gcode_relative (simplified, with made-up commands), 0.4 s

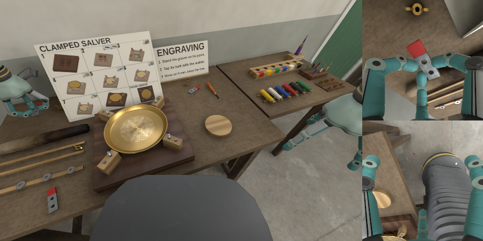R 318 -361 951, 0 0 -100, -93 37 0, 142, tips 0 -82 147, 71 40 147, -71 41 147. L 516 571 873, 1 -1 -100, 25 -97 1, 21, tips 0 24 133, 12 -10 131, -13 -9 132. Base. Head 0 49. Camera 103 0 1288, 66 0 -75, 0 -100 0

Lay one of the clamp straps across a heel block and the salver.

T2 G91 G1 X-5.7 Y-16.5 Z13.8 A0.5 B0.1 C1.7 S5.5
